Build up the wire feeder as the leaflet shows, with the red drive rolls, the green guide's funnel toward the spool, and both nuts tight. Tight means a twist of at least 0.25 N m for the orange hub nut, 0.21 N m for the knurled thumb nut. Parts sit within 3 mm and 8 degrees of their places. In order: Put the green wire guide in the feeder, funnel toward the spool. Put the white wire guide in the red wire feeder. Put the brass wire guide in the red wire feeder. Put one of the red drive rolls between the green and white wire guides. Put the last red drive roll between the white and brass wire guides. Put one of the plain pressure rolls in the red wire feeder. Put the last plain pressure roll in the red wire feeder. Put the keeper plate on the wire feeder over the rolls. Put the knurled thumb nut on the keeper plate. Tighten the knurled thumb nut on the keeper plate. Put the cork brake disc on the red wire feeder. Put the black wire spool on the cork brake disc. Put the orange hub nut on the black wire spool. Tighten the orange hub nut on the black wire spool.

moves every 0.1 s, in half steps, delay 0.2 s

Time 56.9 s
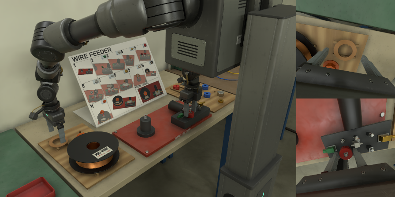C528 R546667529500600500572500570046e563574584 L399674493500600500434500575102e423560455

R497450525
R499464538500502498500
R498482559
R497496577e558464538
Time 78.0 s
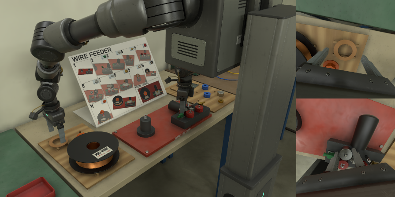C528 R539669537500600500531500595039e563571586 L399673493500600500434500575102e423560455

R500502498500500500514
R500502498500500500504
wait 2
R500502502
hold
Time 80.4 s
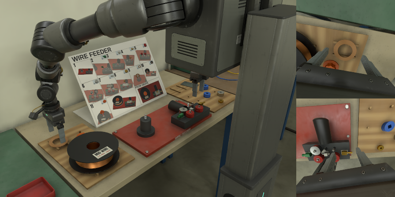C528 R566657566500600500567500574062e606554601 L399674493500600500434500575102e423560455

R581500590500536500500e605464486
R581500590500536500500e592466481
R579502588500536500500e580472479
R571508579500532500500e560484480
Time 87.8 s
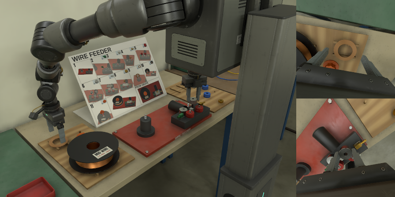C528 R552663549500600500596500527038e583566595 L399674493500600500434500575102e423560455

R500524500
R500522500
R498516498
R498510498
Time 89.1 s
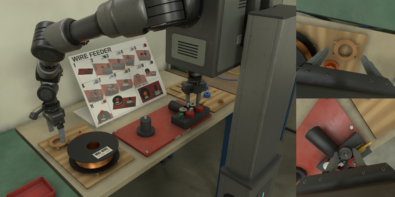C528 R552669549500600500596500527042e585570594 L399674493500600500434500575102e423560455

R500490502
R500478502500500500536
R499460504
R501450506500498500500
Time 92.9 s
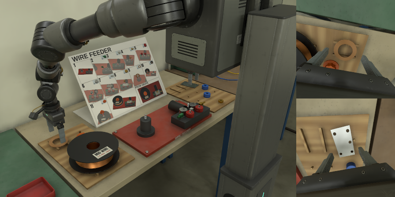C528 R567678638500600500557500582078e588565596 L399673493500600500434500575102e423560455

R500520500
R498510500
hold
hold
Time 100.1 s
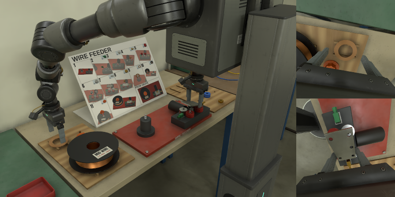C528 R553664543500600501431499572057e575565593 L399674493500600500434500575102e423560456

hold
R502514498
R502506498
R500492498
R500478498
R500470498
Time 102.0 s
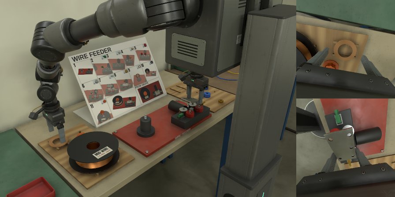C528 R553657543500600500431500572057e574561595 L399673493500600500434500575102e423560455

R498484541503500495500
R498496557505500493500
R496500575507500493500
R494498592507500493500e524466515
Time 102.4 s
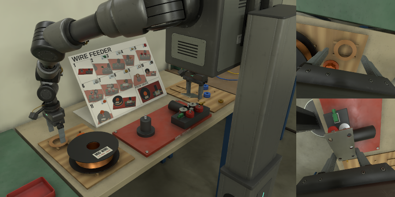C528 R553654548502600502430500572057e576556597 L399673493500600500434500575102e423560455

R493496608509500493500e525460517
R493496622511500490500e520462513
R491498628511500490500
R493500628511500490500
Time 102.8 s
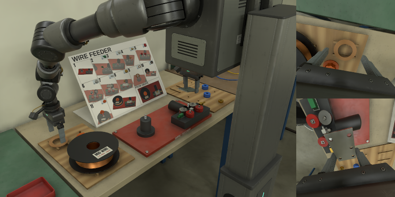C528 R551654572509599508430500572057e580549600 L399673493500600500434500575102e423560455

R493506628513500488500
R494512630513500488500
R493520622511500490500
R494528614511500492500e481528491
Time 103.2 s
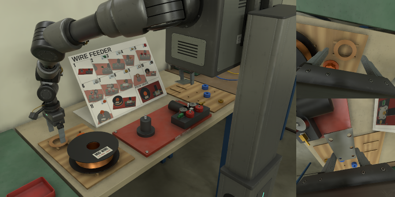C528 R549655599517597516430500572057e580546601 L399673493500600500434500575102e423560455

R495536598511500492500e476538485
R497540581509500493500
R496544561507498495500
R494548545506498497500
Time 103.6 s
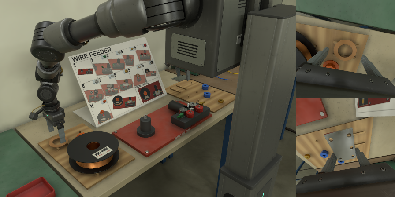C528 R548662619522595521431500572057e575552598 L399673493500600500434500575102e423560455

R495548525
R498546512502500500500
R500546502
R502544500
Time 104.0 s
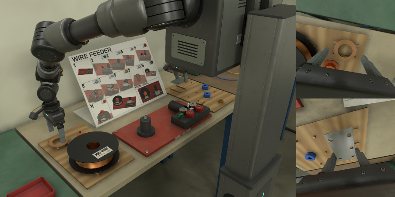C528 R547671626524594524430499572057e569561593 L399674493500600500434500575102e423560455

R502538498
R500532498
R500524498
R500514500
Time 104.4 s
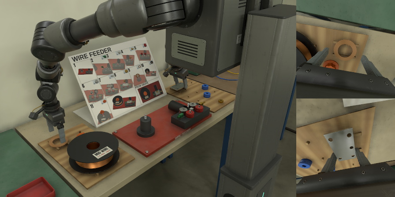C528 R548680626524594524430499572057e566568589 L399674493500600500434500575102e423560455

hold
R500502500500500500521
hold
hold
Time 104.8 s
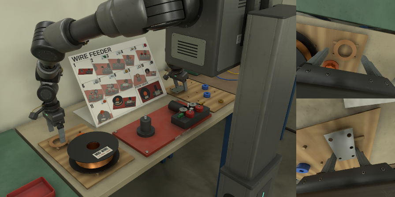C528 R548682626523594524430499572060e565570588 L399674493500600500434500575102e423560455

hold
R500498500
R498492498496500503500
R495486495493500507500
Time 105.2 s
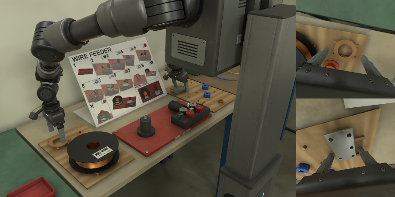C528 R548682626524594524430499572078e565570588 L399674493500600500434500575102e423560455

R493486491488500514500
R492490487482500519500
R490492487479500521500
R486492488479500521500
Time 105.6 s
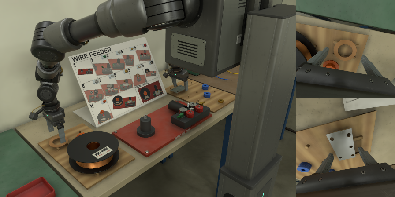C528 R546679625516597516430499572078e571566592 L399674493500600500434500575102e423560455

R486494488480500519500
R488494487482500519500
R493496493487500512500
hold
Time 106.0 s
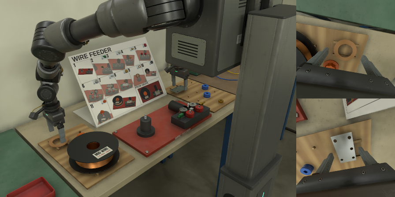C528 R543678622502600502430500572078e577564595 L399674493500600500434500575102e423560455

hold
hold
hold
hold
hold
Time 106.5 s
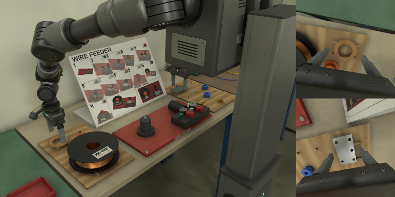C528 R543678622500600500430500572078e578564595 L399674493500600500434500575102e423560455

R500506498
R500510498
R500514498
R500512502
R500508500
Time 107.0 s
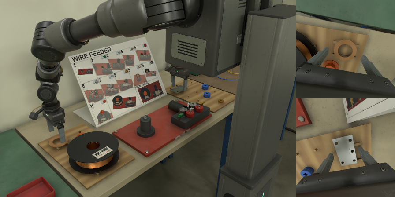C528 R543679622500600500430500572078e577565594 L399674493500600500434500575102e423560455

hold
hold
R500500500500500500460
R500500500500500500460
R500500500500500500460
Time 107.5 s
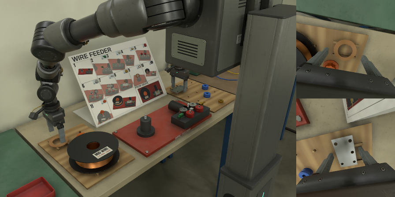C528 R543680622500600500430500572078e576566593 L399674493500600500434500575102e423560455

R500500500500500500460
R502500500500500500460
R500500500500500500490
R500500500500500500490
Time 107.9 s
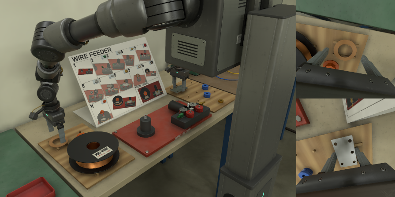C528 R543680622500600500430500572057e576566593 L399674493500600500434500575102e423560455

R500500500500500500490
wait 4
R500490498
R499480496
R501458490
R503440477
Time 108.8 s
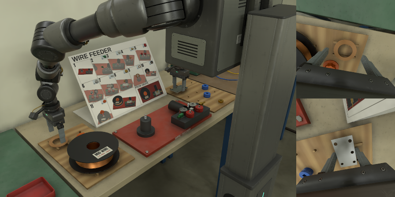C528 R543678621500600500430500572057e578565594 L399674493500600500434500575102e423560455

R502424459
R504420443
R506430425
R509446406
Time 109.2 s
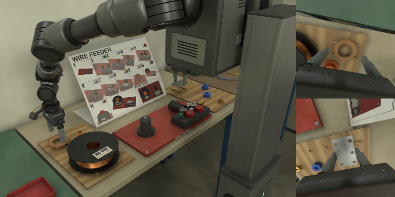C528 R544665614500600501430499572057e587553600 L399674493500600500434500575102e423560456

R509468390
R508486380
R508500370
R506502366
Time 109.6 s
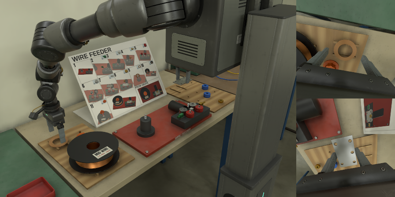C528 R546657590500600500430500572057e593549602 L399674493500600500434500575102e423560456

R506502368
R509500372
R510498380
R508498386e436530478
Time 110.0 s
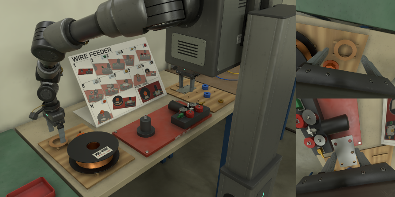C528 R548657563500600500430500572057e587555600 L399674493500600500434500575102e423560456

R507498402e434528477
R505500417e438528474
R503502437e450524477
R504504457
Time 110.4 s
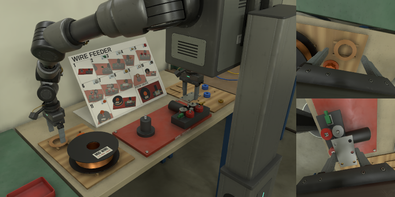C528 R549657545500600500430500572057e575561595 L399674493500600500434500575102e423560455

R505510475
R503514490
R500512498
hold
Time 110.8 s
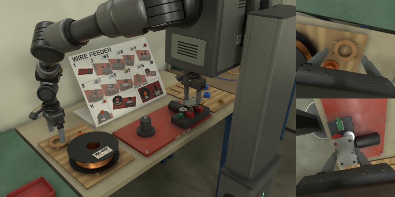C528 R550659539500600500430500572057e570565592 L399674493500600500434500575102e423560455

hold
hold
hold
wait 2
R500504500
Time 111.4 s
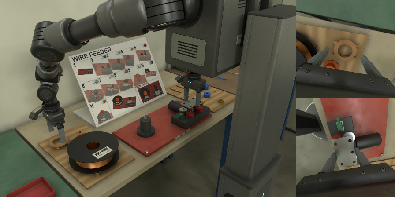C528 R549660539500600500430500572057e570565592 L399674493500600500434500575102e423560455

R500510500
R500510500
R500508500
R498504498
R498500498
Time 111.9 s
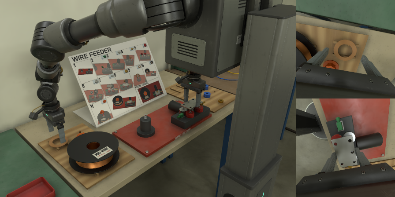C528 R549661539500600500430500572057e571567591 L399674493500600500434500575102e423560455

R499498496
R501500494
R506500497
R506500501
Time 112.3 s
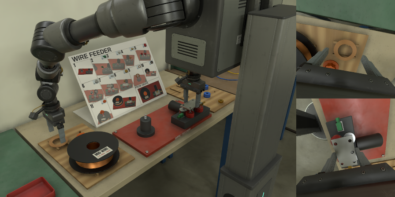C528 R549662539500600500431500572057e570567591 L399674493500600500434500575102e423560455

R505500503
R501502506
R497502505
R496500501
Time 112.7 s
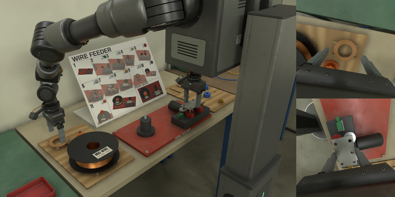C528 R549662539500600500430500572057e572567592 L399674493500600500434500575102e423560455

R500500498
R502502500
R504514499
R502522500
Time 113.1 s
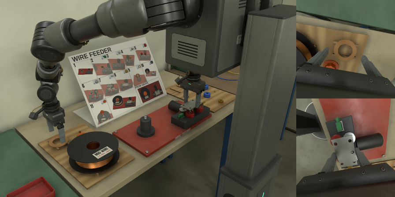C528 R549662539500600500430500572057e571567591 L399674493500600500434500575102e423560455

R500522500
R500516502
hold
hold
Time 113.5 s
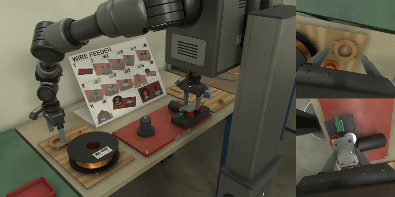C528 R549666539500600500430500572057e573570591 L399673493500600500434500575102e423560455

hold
R500504500500500500514
R500504500500500500509
hold
hold
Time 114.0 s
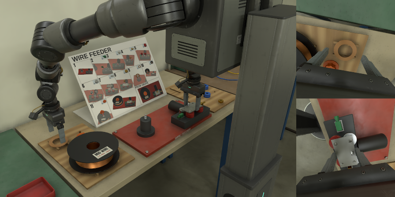C528 R549666539500600500430500572061e573570590 L399674493500600500434500575102e423560455

hold
hold
hold
R502488500
R504474501
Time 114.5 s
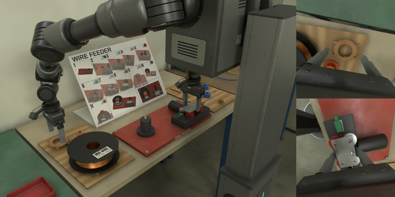C528 R549666539500600500430500572066e573570590 L399673493500600500434500575102e423560455

R507460505
R513452508
R525464521500502500500
R537480533500502500480
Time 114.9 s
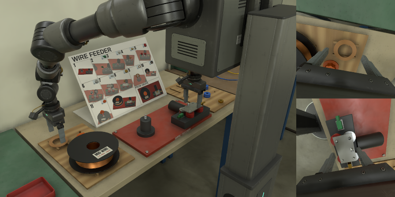C528 R551659540500600500430500572066e573565593 L399674493500600500434500575102e423560455

R553494547
R565498560e603474526
R579500572500502500500e629466525
R590498580
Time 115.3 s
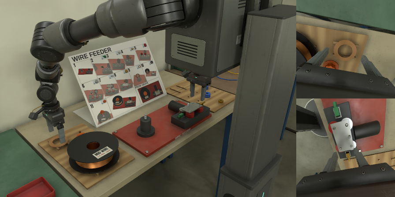C528 R562657551500600500431500572046e588561598 L399674493500600500434500575102e423560455

R594500584500504500500
R594504584
R590508580
R578514570500502500500
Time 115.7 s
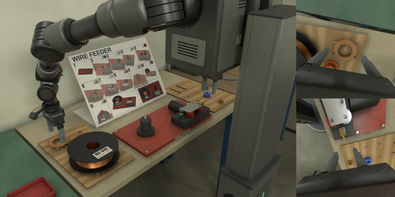C528 R579657567500600500433500574046e620553600 L399673493500600500434500575102e423560455

R567532559
R555552547e540502484
R539568535e509520491
R526572525e491530495
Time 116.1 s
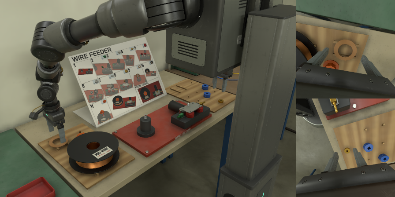C528 R594665580500600500433501575046e635550595 L399673493500600500434500575102e423560455

R512558513e487532496
R505538503502502502500e490522497
hold
R500504498
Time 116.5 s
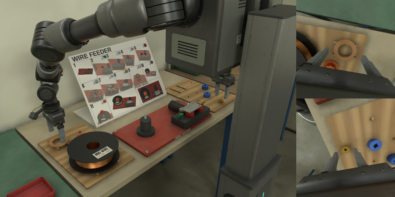C528 R597675583500600500434500575046e633556594 L399673493500600500434500575102e423560455

hold
hold
hold
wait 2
R502504500
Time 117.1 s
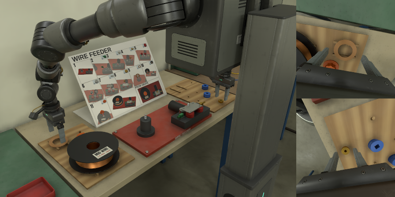C528 R597676582500600500434500575046e633556594 L399674493500600500434500575102e423560455

R502510500
R500520500
R500526502
R500524500
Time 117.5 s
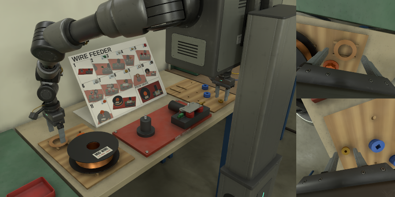C528 R597679583500600500434500575046e632557594 L399673493500600500434500575102e423560455

R500516500
hold
R502502500
hold
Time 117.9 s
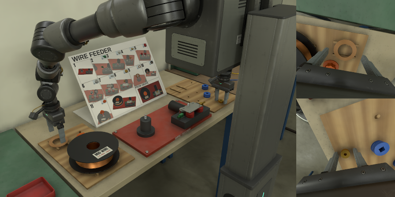C528 R597682583500600500434500575046e631560594 L399673493500600500434500575102e423560455

R500500500500500500460
R500500500500500500460
R500500500500500500460
R500500500500500500460
R500498500500500500472
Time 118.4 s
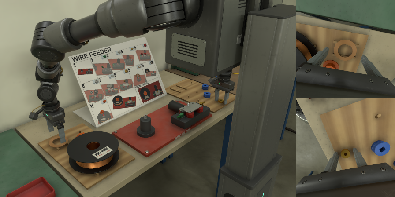C528 R597682583500600500434500575028e631560594 L399674493500600500434500575102e423560455

hold
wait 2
R500492498
R500480498
R497462496
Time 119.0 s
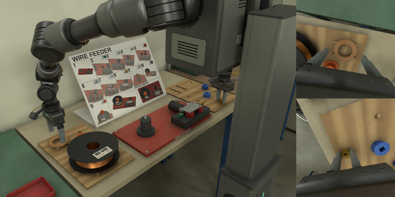C528 R597681583500600500434500575026e631559594 L399674493500600500434500575102e423560455

R491444491
R475426481500498500500
R462416471
R444422461
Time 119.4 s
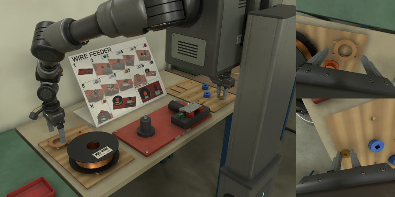C528 R595671581499600501434499575026e635554595 L399673493500600500434500575102e423560455

R433440453500498498500e439490525
R417460441498496498500e403508528
R406476432e376520525
R399488427500496500500
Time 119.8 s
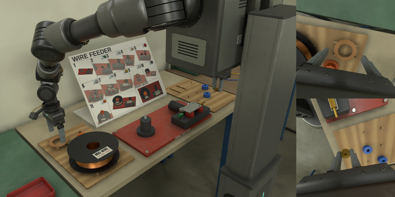C528 R582658571500600500432500574026e624551599 L399673493500600500434500575102e423560455

R401494425
R407500424500496500500
R415500429
R427500439500498500500
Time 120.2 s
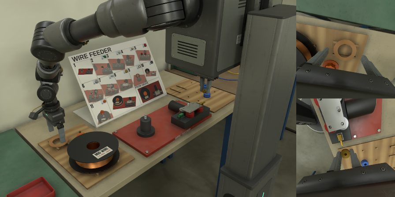C528 R562656556500600500431500572026e595558600 L399674493500600500434500575102e423560455

R439500450500498500500e400512475
R452502462
R464504473
R482510484
